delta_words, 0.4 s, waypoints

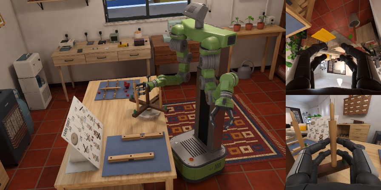R -118 875 1599, -82 -1 -58, -58 0 82, 12, tips 18 -14 145, 18 14 146, -18 14 146, -18 -14 146. L 340 790 1011, -30 70 -65, 91 0 -42, 37, tips 19 27 146, 18 -26 146, -18 -26 146, -18 26 147. Base. Camera 1032, -4 50 87, 100 7 0

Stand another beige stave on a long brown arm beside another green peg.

R down 1 open 2t500498500i500501500m500502500r500499500 L right 0 open 1t500499500i500500500m500501500r500500500 B500500500
